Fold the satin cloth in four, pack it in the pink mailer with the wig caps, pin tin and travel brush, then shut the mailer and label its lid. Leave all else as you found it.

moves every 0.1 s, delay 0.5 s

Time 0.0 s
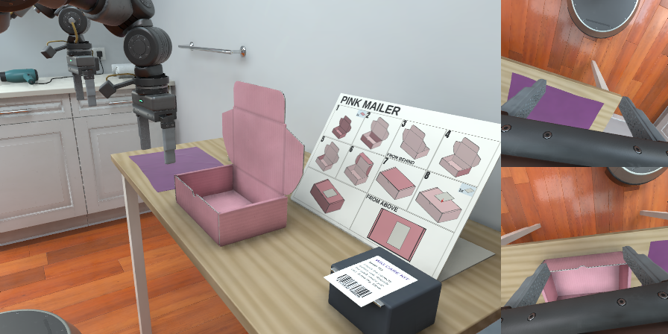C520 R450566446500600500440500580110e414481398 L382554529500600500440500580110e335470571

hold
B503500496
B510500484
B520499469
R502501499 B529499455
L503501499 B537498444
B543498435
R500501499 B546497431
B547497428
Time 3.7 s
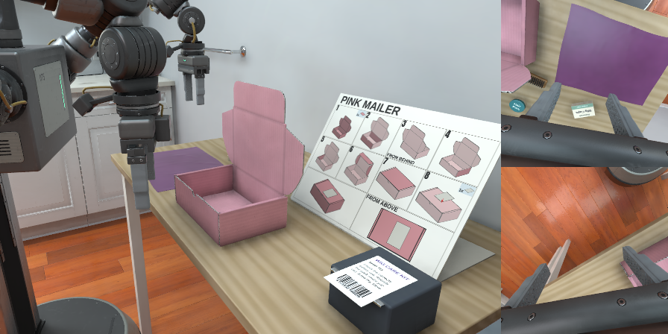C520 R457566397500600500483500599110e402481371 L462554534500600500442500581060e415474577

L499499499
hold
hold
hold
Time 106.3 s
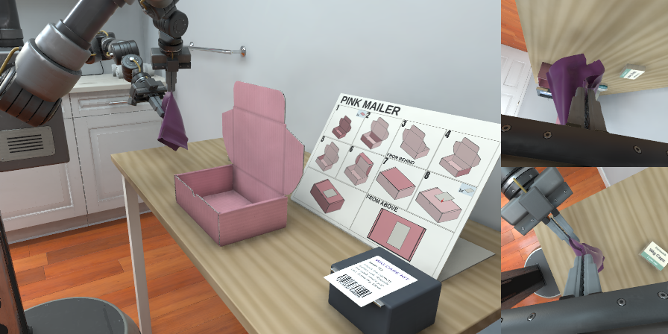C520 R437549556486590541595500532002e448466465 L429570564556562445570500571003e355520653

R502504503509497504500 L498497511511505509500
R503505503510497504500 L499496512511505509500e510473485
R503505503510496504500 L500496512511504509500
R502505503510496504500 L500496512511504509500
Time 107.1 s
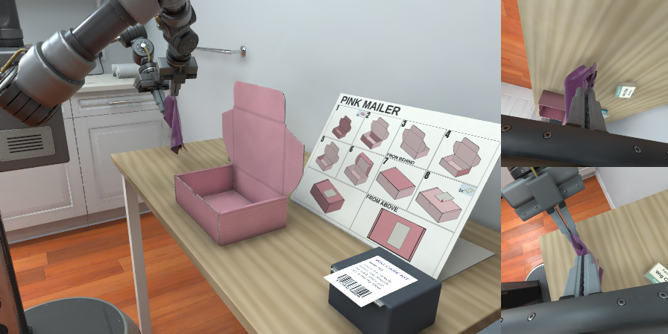C520 R439552559474576560591500541002e461479456 L428568573533586460578500563003e361501644

R502505503509497505500 L503494509511504507500
R502505503509497504500 L503494508511504507500
R502504503508497504500 L503494507510504506500
R501504502507497504500 L503494506509504505500
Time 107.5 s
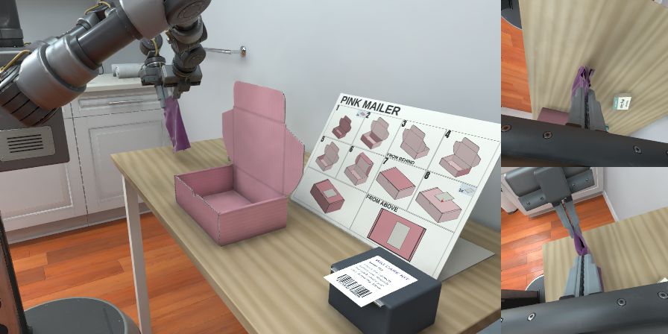C520 R440555560466565568589500545002e467488452 L428566577519594473582500557003e367492636

R501503501505498503500 L502496504507503504500
R501501501502499501500
L499500501
hold
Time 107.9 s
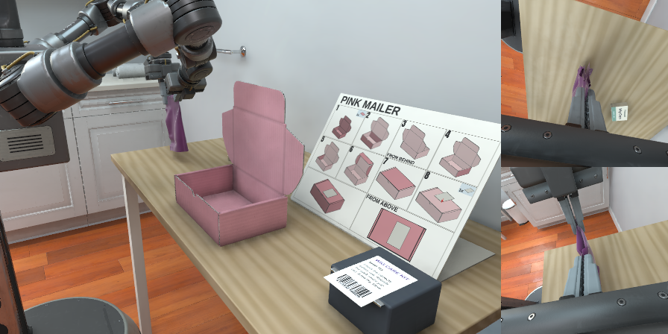C520 R441557561460555573588500548002e470495450 L429564580509598485585500553003e372487629

hold
hold
R500500499
hold
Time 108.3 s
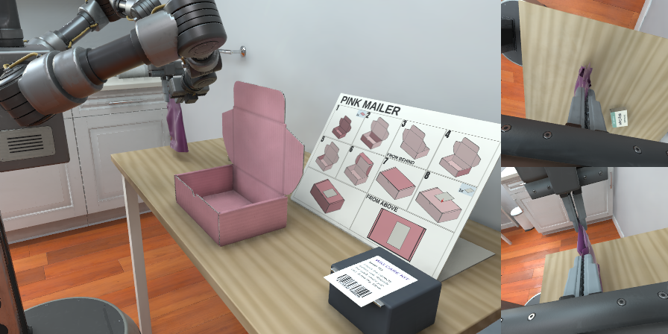C520 R442557562456550575586500551002e473501449 L430562582504600493587500550003e376483622

hold
hold
hold
R504503505497500498500 L504503506
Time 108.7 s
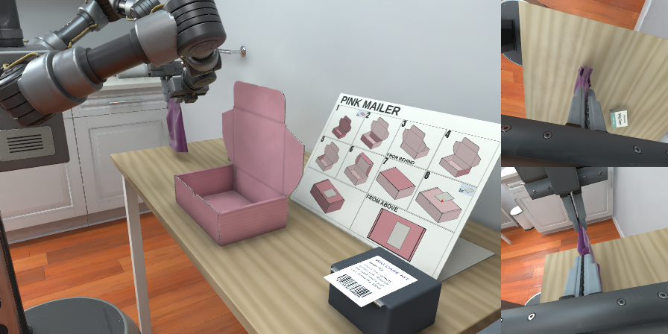C520 R441557562456550575586500551002e473501449 L430562582504600493586500550003e376483622

R508505510494500497500 L508505511
R508507512493500496500 L508507513499500499500
R506507510494500496500 L506508511
R504508507495500497500 L503509507
R502509504496500497500 L501509504500500499500e499504504
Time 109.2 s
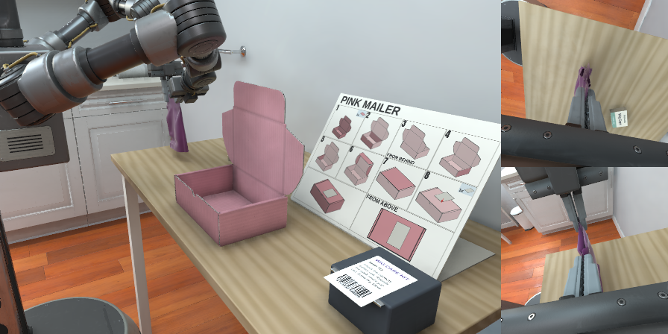C520 R442557562456550575586500550002e473500450 L430562582504600493586500550003e376483622

R500510502497500498500 L498510502499500499500e497504506
R497510501497500498500 L496510501498500499500
R494511499497500498500 L494510500498500499500
R492512497 L492510497498500499500
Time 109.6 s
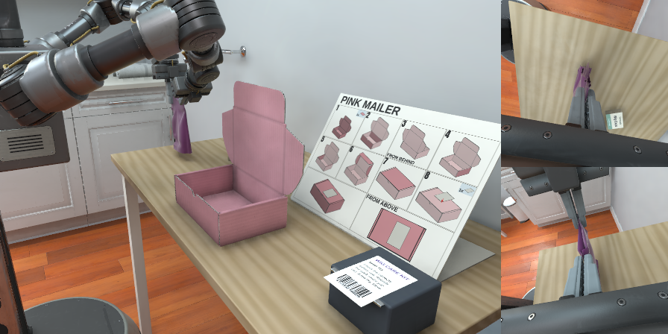C520 R444560566459559570586500551002e471497457 L433566587505599491586500550003e376486624

R490510494498500499500 L490509495498500499500
R488507492498500499500e497494502 L487507492
R484506491497500499500 L484506491499501499500
R481506490497500499500 L481507490
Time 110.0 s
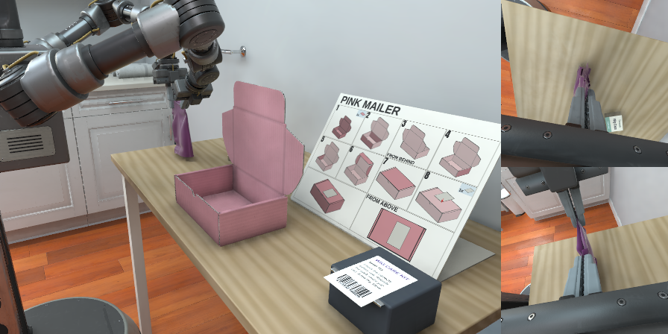C520 R444565567461563567586500551002e471497461 L432570587506599490586500550003e375488627

R480509489 L479510490498500500500
R479512489499500499500 L479512489498500500500
R479516488499500499500 L479516488
R478518488 L478520488499500500500
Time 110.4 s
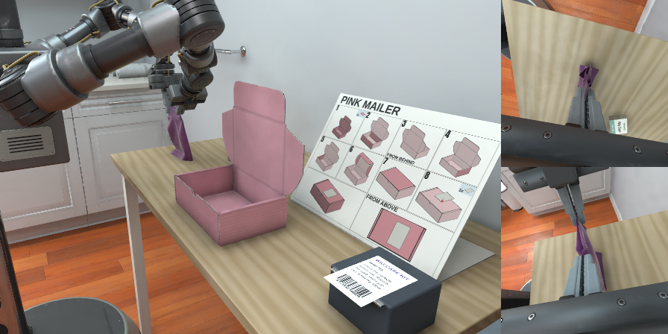C520 R440568565462565566586500550002e471497461 L429573585508599488586500551003e374490630

R478521487499499499500 L478523488e503510504
R478524488498499499500 L478524489
R479526488e503512512 L479525490
R479528488e507521510 L479527490
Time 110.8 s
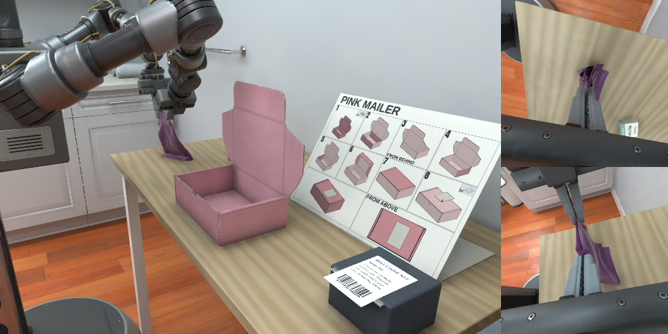C520 R431573561463567564587500550002e470496462 L419578580509599486586500550003e372494634

R481528489499500499500e509529508 L480527490
R481528489498500499500 L480526489
R482527489 L481523490
R483525490 L482521492
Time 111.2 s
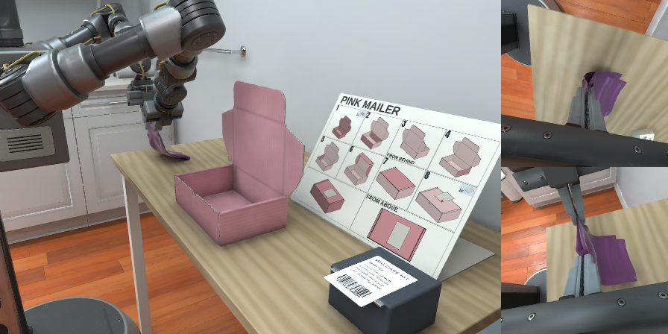C520 R422582556463569562586500551002e472501465 L410587575509598485586500550003e374499635

R486521492 L485518494
R489518493 L489514495
R492515494 L491510496
R494511495 L492508496
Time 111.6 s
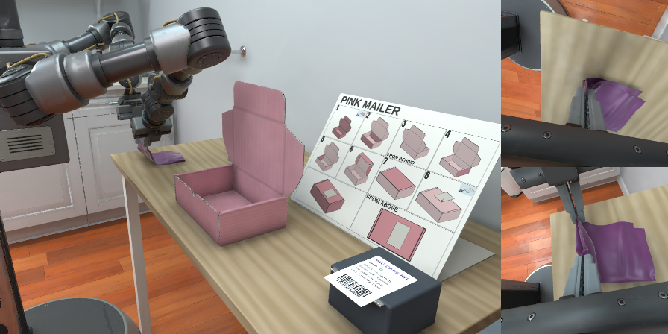C520 R415592552464570562586500551002e475510468 L403597571509598485586500550003e378504635

R497506497
hold
hold
hold
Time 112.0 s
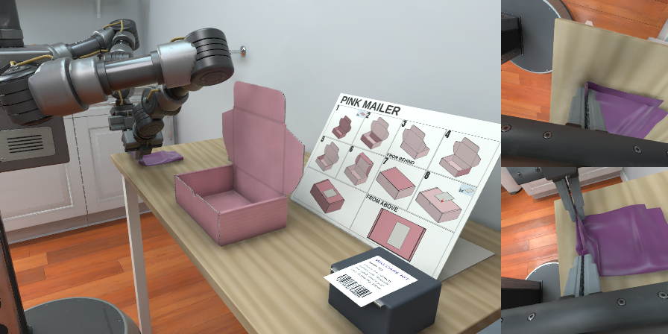C520 R409601548464570561586500551002e476519472 L397605568509598485586500550003e382511634

R499500499499500500515 L499500501502500501514
R498500499499500500514 L498500500504500502513
R498500499 L497500500505500503500
R498499499500500500508 L498500499504500502518
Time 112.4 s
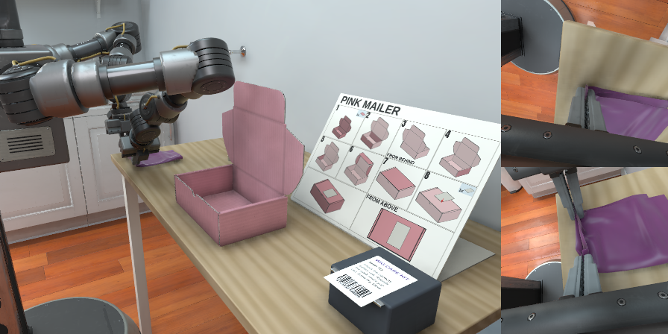C520 R407604547464570561586500551002e477523472 L395607567509598485586500550003e384512633

R497499499 L498499498504500502500
R497499499500500500508 L497499498504500503511
R497497497 L496497497505500503500
R498494495500500500503e499491500 L496495497505500502503
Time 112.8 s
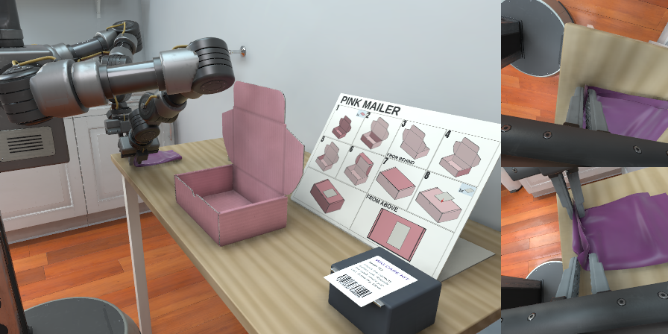C520 R406605547464571561586500551017e477523473 L394607567507599488586500550013e385511631

R500489494 L497491496504500502500
R502485494500500499504 L498489496504500502500
R506481493497500498500 L501487495
R511476493494500497503 L505486494501500501500e496483492
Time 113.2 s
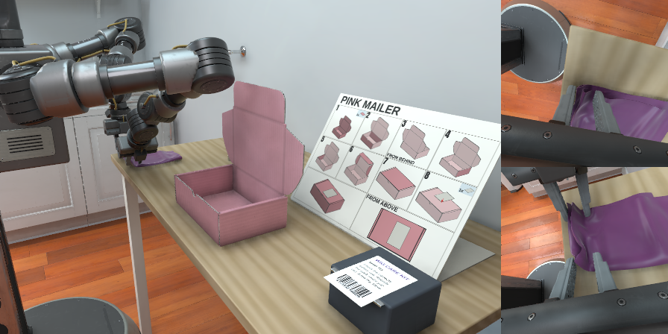C520 R405604546464571561586500551027e476523474 L393607566503600495586500551027e391508623

R516471493493500496500 L508485493e494483494
R522466492493500496503 L511483492500500500505e495484494
R528459492493500496500 L515480491e496484494
R530458492493500496500 L517481491e497485494
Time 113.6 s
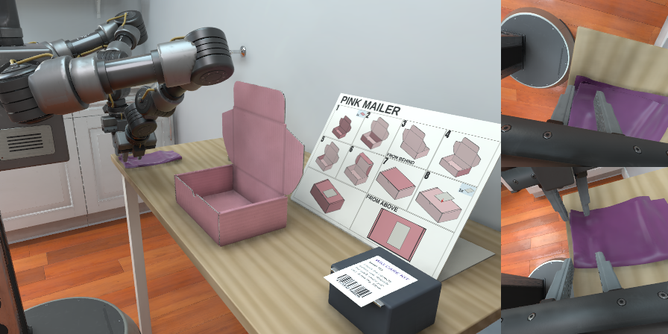C520 R406598543465572560586500551034e475514472 L392602565501600500586499550030e393502617

R519472495 L512488494500500500497
R507489499
L501500501
hold
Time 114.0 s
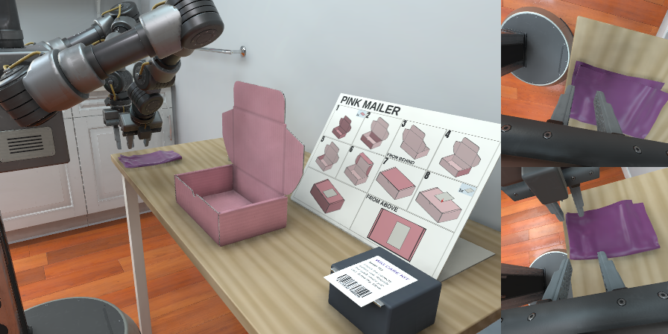C520 R415584540469579553586500550040e468493463 L397595562500600500586500551036e391495614

hold
hold
hold
hold
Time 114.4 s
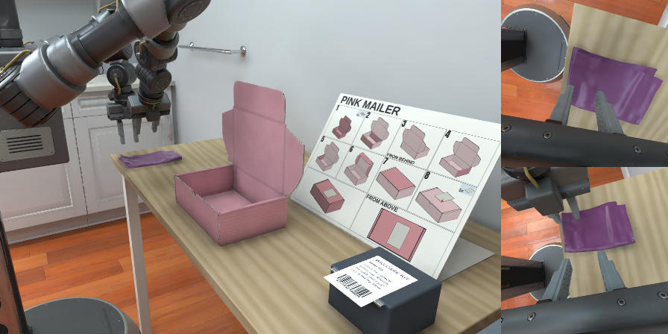C520 R420577539471582550586500550040e465485458 L400592560500600500586500551033e391493613

hold
hold
L499501499500509500500
L499503499500517500500
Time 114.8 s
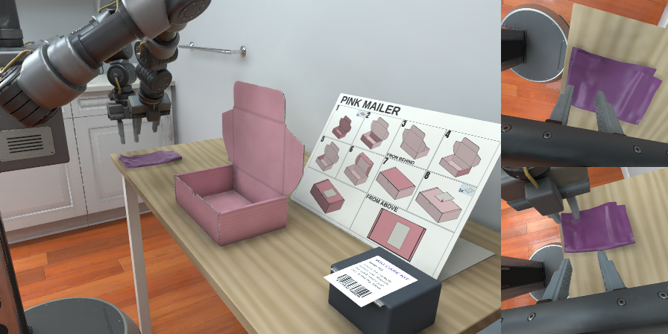C520 R420577539471582550586500551040e465485458 L400592560500600500586500551033e391493613

L499504498500520500500
L498505498500520500500
L498505498500521500500
L499505498500521500500
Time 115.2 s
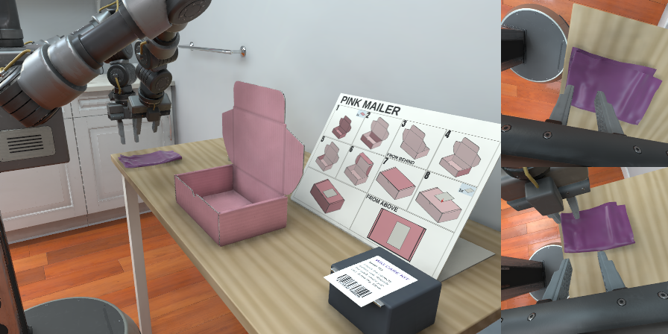C520 R420577539471582550586500551040e465485458 L400592560500600500588500547033e391493613

L499504498500520500500
L499504498500520500500e503502497
L499505498500521500500e503502497
L499505498500521500500
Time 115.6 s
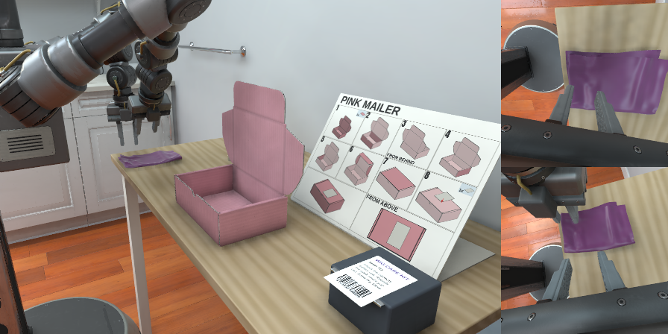C520 R420577539471582550586500551040e465485458 L399594559500600500598500519033e392495613

L498505498500520500500
R500500500 L499505498500520500500
L499505498500520500500
L500505498500520500500
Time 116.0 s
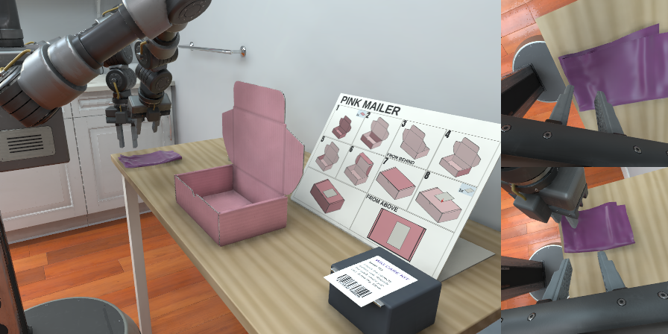C520 R420577539471582550586500551040e465485458 L399596559500600500600500493033e393497612

L500506499500520500500
L500506499500520500504
L499505500500521500500
L499505500500521500500
